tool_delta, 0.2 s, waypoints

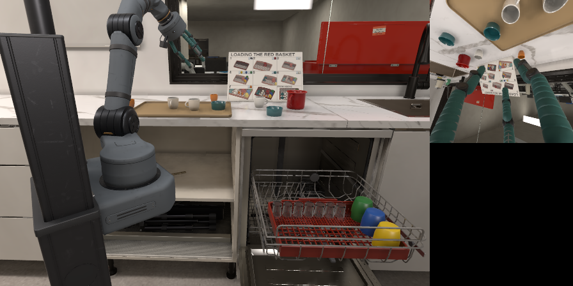R -82 15 1201, 52 70 49, -83 55 10, 77. Base. Camera 958, 0 33 94, 100 0 0

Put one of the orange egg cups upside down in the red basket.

R474553484504491454500 B500500500
